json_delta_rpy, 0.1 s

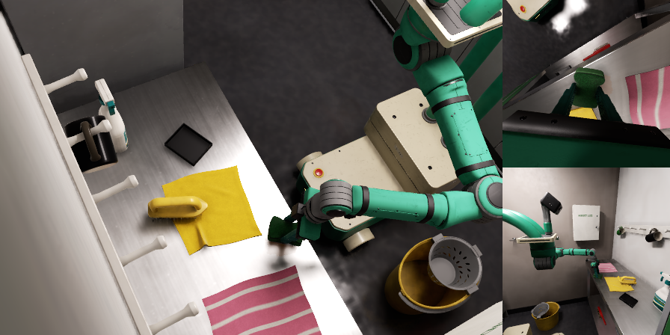R 536 222 924, 21 -15 -97, 61 79 1, 48. Camera 985 541 2337, -28 -34 -90, -88 46 10

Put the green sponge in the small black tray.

{"arm": {"grip": 0.36}}
